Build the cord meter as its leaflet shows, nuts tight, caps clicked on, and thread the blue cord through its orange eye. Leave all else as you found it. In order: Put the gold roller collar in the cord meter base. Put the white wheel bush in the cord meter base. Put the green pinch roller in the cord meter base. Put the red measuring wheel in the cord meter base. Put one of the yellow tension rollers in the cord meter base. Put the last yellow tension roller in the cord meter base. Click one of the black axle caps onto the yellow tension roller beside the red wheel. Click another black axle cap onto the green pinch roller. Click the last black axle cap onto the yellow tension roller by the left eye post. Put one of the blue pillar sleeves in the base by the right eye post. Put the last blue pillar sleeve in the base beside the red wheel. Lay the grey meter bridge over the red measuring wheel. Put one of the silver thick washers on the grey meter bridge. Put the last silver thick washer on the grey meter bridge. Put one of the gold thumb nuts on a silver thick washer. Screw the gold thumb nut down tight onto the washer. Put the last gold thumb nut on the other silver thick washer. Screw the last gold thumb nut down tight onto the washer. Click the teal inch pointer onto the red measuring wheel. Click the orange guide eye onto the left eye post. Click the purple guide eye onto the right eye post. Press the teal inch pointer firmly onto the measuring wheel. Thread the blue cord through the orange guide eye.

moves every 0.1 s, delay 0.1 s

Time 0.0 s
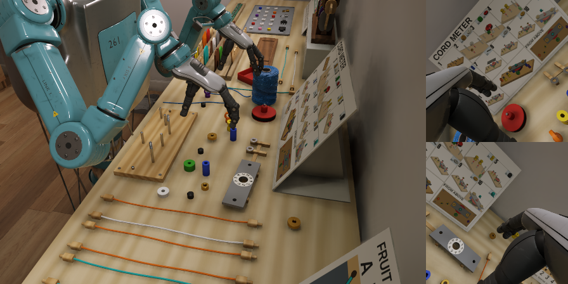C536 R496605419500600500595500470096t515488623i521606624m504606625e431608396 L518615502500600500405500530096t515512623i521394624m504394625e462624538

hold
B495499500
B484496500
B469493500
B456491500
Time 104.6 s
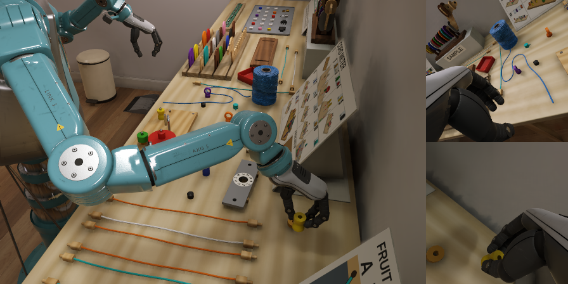C536 R543634372501600499595499468013t516531624i521557625m504562625e449590354 L439620547501600500402500480033t515477624i522430625m504429625e357606570

R477498536501494501500
R477498537500493501500
R478499537500493500500
R478499537501494500500t500507498i499498500m501495498
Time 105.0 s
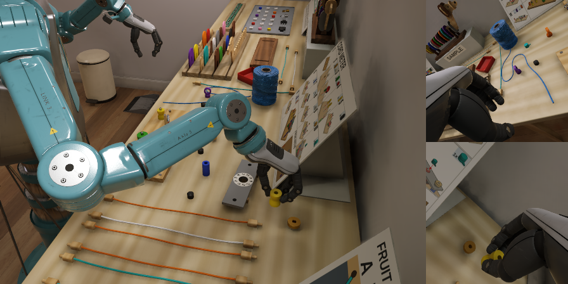C536 R532632386501600500597499478012t516532624i521556625m503562626e446592353 L440620547500600500402500480033t515477624i522430625m504429625e357606570

R477499536501494501500
R478498536500493501500t500508498i499497499m501494498
R478499536500493500500t500507498i500497499
R478499536500493500500t500508498
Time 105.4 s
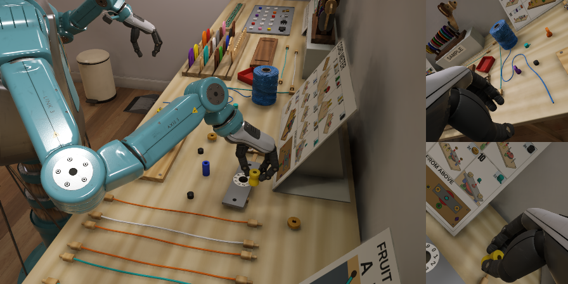C536 R521631404501600500599499488013t516531624i521556625m504562626e445596355 L440620547501600500402500480033t515477624i522430625m504429625e357606570

R478499536500494501500t500507498i500498499e505507510
R478499537500494501500t500509498i500497499e507509513
R478499537501493500500t500508498i500498499e506512515
R477500537501493500500t500509497i499497499m500494497e506514517
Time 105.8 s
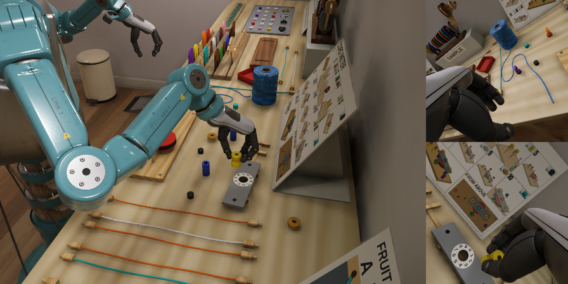C536 R513631417501600499600499496013t516531624i521556625m504562626e447599360 L440619547501600500402500480033t515477624i522430625m504429625e357605570

R478498537500494500500t500510497i499496499m500493497e507513520
R478498537500494501500t500509497i499497499m500494497
R478498537500493501500t500510497i500496498m501493497
R478499537500493500500t500509498i500497499
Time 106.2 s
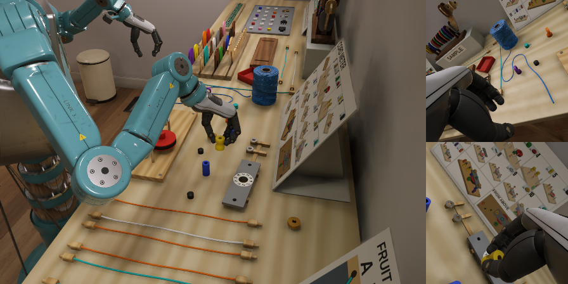C536 R502630435501600500600499507012t516532624i521556625m504562625e450605369 L440619547501600500402500480033t515477624i522430625m504429625e357605570

R478499536501493500500t500508498i500498499m501494498
R478499536501493501500t500507498i500499500
R477499537500494501500t500509497i500498499
R477499537500494500500t500507498
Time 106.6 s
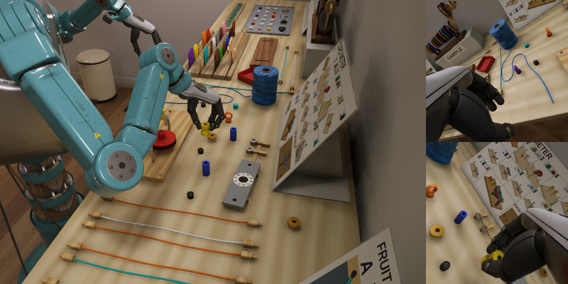C536 R492630450500600500598500517012t516531624i521556625m504562626e452611380 L439620547500600500402500480033t515477624i522430625m504429625e357605570

R478499537500493500500
R478499536500493500500t499508498
R478499536500494500500
R477499536500494500500e502505533
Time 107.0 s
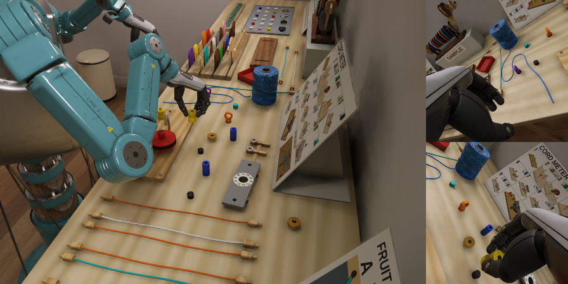C536 R482630466500600500596500527012t516531624i522556625m504562626e453615395 L440620547500600500402500480033t515477624i522430625m504429625e357605570

R475500534501494500500e500504531
R472501531501495500500t500509498m500493497e496505529
R469502528500496501500t500508498i499499500e492505529
R469504526500496501500t500509498i499498500
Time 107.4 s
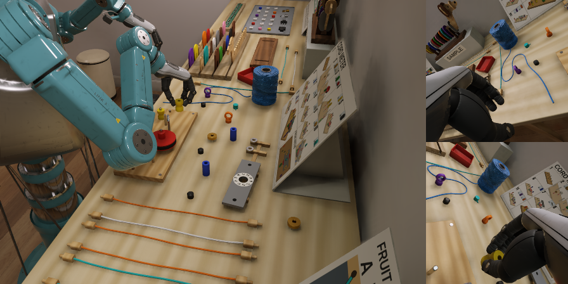C536 R471630480501600500594499534012t516531624i522556624m504562626e452618408 L440620547500600500402500480033t515477624i522430625m504429625e357606570

R475509520500497500500t500510497i499497499
R484513512t500509498
R492514506t500507498i500498499
R497513501t499507498i500499500m501494497
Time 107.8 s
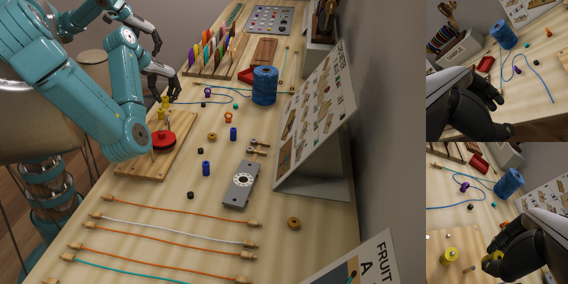C536 R460633489501600500593500538012t516532624i521556625m504562626e448620416 L439620547501600500402500480033t515477624i522430625m504429625e357605570

R500508500
hold
hold
hold
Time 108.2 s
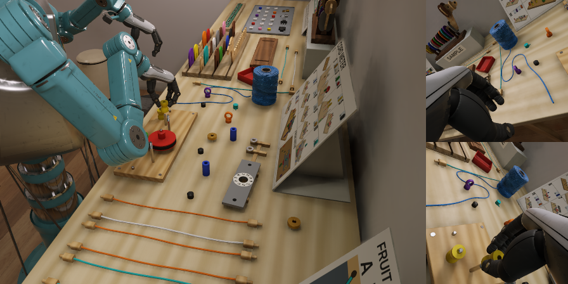C536 R460636489500600500593500538013t516531624i521556625m504562625e446621415 L440620547501600500402500480033t515477624i522430625m504429625e357605570

R500501499
R499504500
R499505500
R500506501
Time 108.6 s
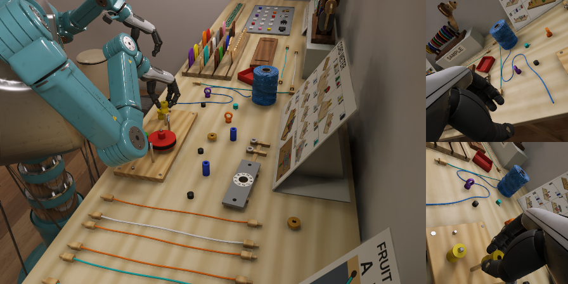C536 R460638489500600500593500538013t516531624i521556625m504562625e446621414 L440620547501600500402500480033t515477624i522430625m504429625e357605570

R500506501
R500504500
R500502500
R500502500
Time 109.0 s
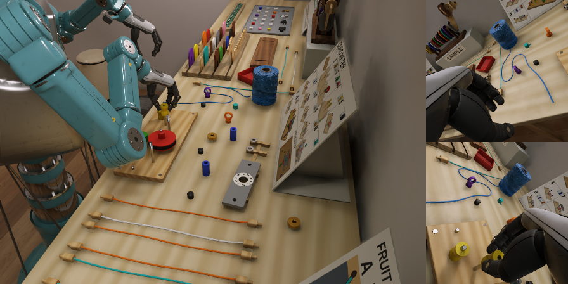C536 R459640489500600500593500538013t516531624i521556625m504562625e446621414 L439620547501600500402500480033t515477624i522430625m504429625e357605570

R500502500
R500502500
hold
R500502500
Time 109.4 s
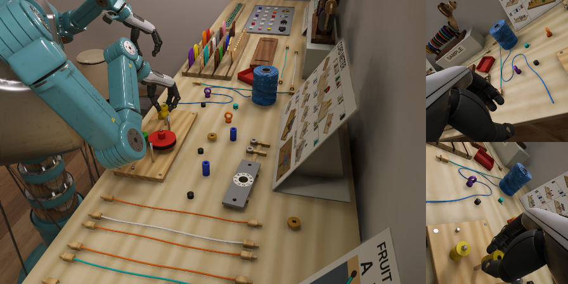C536 R459640489500600500593500538013t516531624i521556625m504562625e445622413 L440620547501600500402500480033t515477624i522430625m504429625e357605570

R500502500
R500502500
R500502500
R500502500
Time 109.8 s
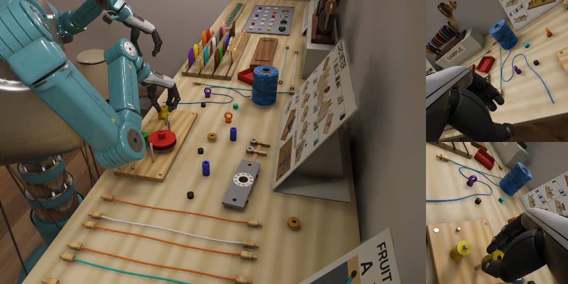C536 R459641489500600500593500538013t516531624i521556625m504562625e445622413 L440620547501600500402500480033t515477624i522430625m504429625e357605570

R500503500
R500504499
R500505499
R500505500
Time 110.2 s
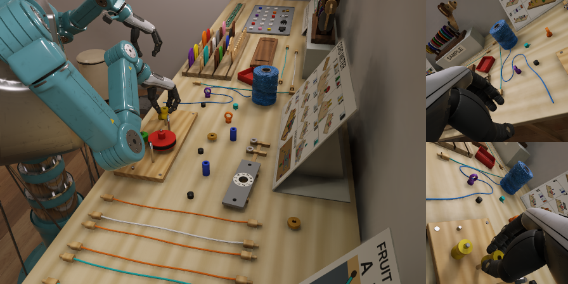C536 R459643489500600500593500538013t516531624i521556625m504562625e445622412 L439620547501600500402500480033t515477624i522430625m504429625e357605570

R500506500
R500506500
R500506500
R500506500
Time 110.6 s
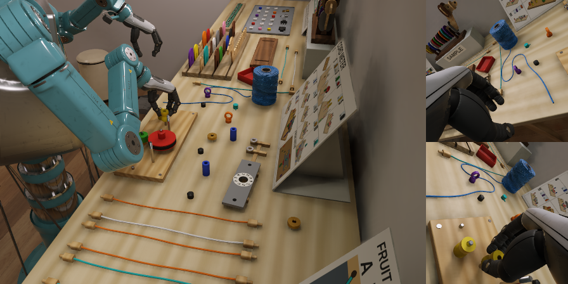C536 R459645489500600500593500538013t516531624i521556625m504562625e444622411 L440620547501600500402500480033t515477624i522430625m504429625e357605570

R500506500
R501506500
R500506499
R500506499e502499496
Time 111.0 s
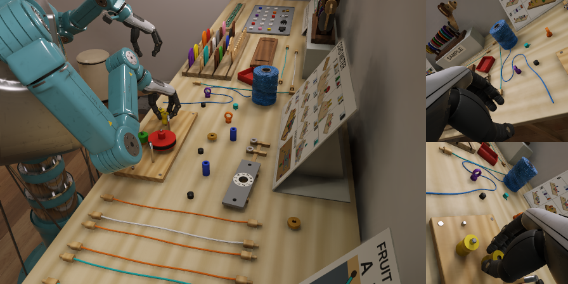C536 R459648489500600500592500538013t516531624i521556625m504562625e443623411 L439620547501600500402500480033t515477624i522430625m504429625e357605570

R500506499
R500504499
R500502499t499510497i500497499m500493497
R500502500t499511497
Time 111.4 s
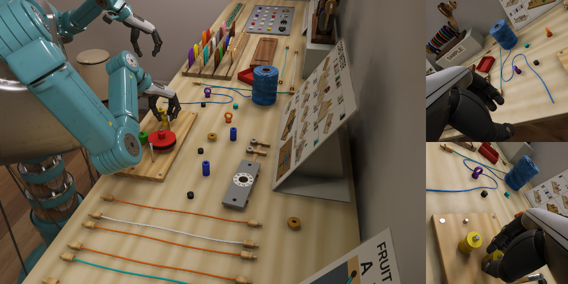C536 R459649489500600500593500538013t516531624i521556625m504562625e444622410 L439620547501600500402500480033t515477624i522430625m504429625e357605570

hold
R500501500
R500501499t499507498i500499499
hold
R501502500m501494498
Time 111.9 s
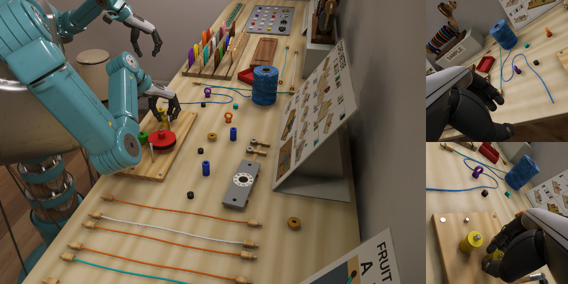C536 R459650489500600500593500538012t516532624i521556625m504562625e443623409 L439620547501600500402500480033t515477624i522430625m504429625e357605570

Rt499509498i499498500
R500500500t499511497i499497499m501493497
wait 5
Rt499509498i500498500m500494498
Rt500504499i500499500m500497499
Rt500499500i500500499m500501500
Rt500499500i500501500
Rt500498500i500502500m500502500
Rt500498500i500503500m500502500
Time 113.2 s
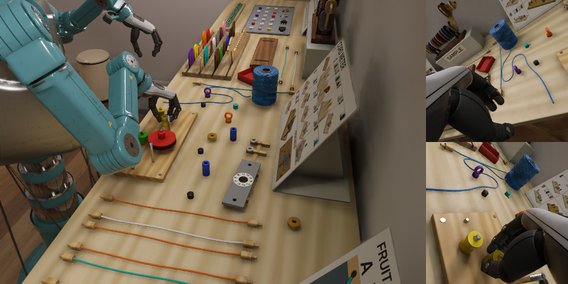C536 R459650489500600500593500538014t516530624i521556624m504563625e443623410 L439620547501600500402500480033t515477624i522430625m504429625e357605570

Rt500496500i500506500m500504500
Rt499496500i500510501m500504500
Rt499498500i500508501m500502500
hold
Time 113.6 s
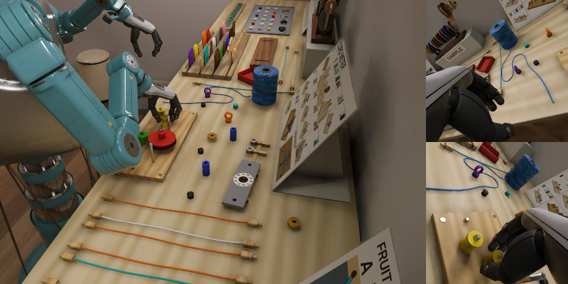C536 R459650489500600500593500538023t516526625i521563625m504567625e443623409 L440620547501600500402500480033t515477624i522430625m504429625e357605570

Rm500501500
Rt500497500i500503500m500503500
R500499500i500503500
hold
Rm500501500
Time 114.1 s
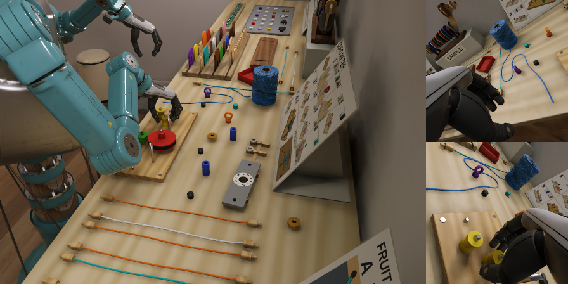C536 R459650489500600500593500538031t515524624i521569625m504570625e443623409 L440620547501600500402500480033t515477624i522430625m504429625e357605570

hold
R500499500
hold
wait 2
R500495500
